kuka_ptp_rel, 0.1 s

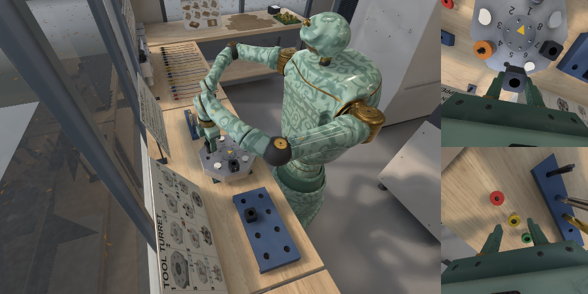R joints 97 57 -99 108 112 -94 11, 479 -282 865, 1 0 -100, 94 -35 1, 52. L joints 98 8 -78 71 128 -125 -62, 554 17 979, -1 0 -100, -19 98 0, 42. Torso joints 270. Base. Camera 674 628 1621, -18 -66 -73, -96 29 -3

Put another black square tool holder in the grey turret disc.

R: PTP_REL {A1 0.03, A2 -0.04, A3 -0.01, A4 0.02, A5 0.01, A6 -0.03, A7 0.08}
L: PTP_REL {A1 -1.44, A2 -1.13, A3 0.52, A4 -1.53, A5 -2.17, A6 0.60, A7 -3.32}
L: GRIP(31.4)
